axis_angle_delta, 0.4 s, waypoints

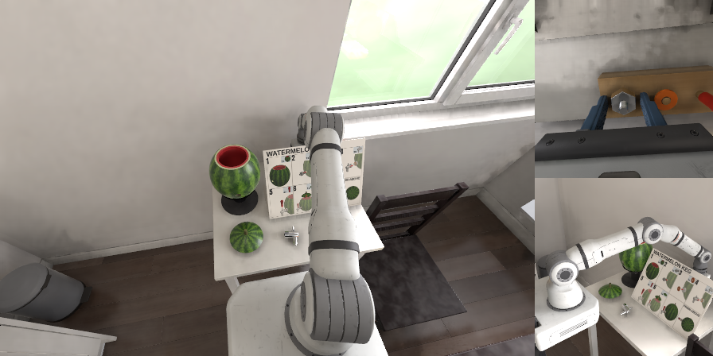R 750 -168 48, 1 0 -100, 0 100 0, 49. Base. Head -10 50. Camera -1 137 837, 63 -11 -76, -17 -98 0

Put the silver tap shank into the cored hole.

position: 0.1 0.0 0.0; rotation: -0.11 0.43 0.90 0.4; gripper: 0.9
base: 0.0 0.0 0.0
